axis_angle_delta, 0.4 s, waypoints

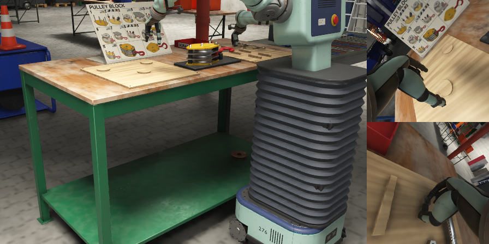R 641 -268 860, -1 0 -100, 85 -53 -1, 5, tips 15 27 90, 15 53 91, 5 36 56. L 426 494 995, 0 -1 -100, -100 0 0, 48, tips 13 2 105, 12 -81 106, 5 -37 62. Base. Camera -866 1477 1248, 70 -62 -35, -66 -75 1

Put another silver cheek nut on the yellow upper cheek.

right position: 0.0 0.1 0.8; gripper: 0.0; thumb: 0.0 0.4 -0.1; index: 0.1 -0.4 -0.1; middle: 0.0 0.1 -0.3
left position: 0.0 0.0 0.0; gripper: 4.8; thumb: 0.0 0.0 0.0; index: 0.0 0.0 0.0; middle: 0.0 0.0 0.0
base: 0.0 0.0 0.0
